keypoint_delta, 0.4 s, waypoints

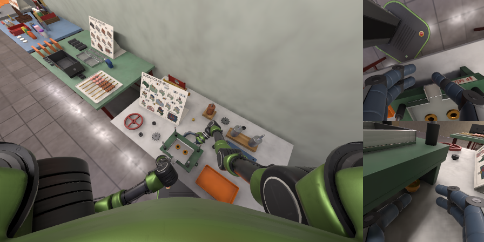R 29 889 350, -94 35 4, -3 -19 98, 40, tips 0 -29 146, 12 28 147, -12 28 147. L -90 776 125, 2 100 -1, -50 2 86, 26, tips 0 22 146, 12 -21 147, -12 -21 146. Base. Head 0 60. Camera 914, 0 87 50, 100 0 0

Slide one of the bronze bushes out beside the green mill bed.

R474506493503490477490491467t500501500i500500500m500500500 L500500500500500500500500500t500499500i500500500m500500500 B500500500 E500500
